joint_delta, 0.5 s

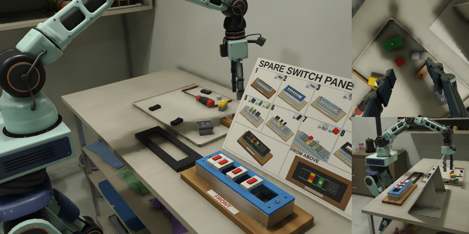R joints -2 54 -20 61 16 64 16, 682 -103 125, 6 -4 -100, -54 -84 0, 64. Torso joints 380. Base. Camera -73 -866 545, 49 76 -44, 82 -56 -6

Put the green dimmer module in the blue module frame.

R540644520263500564488500 B500500500
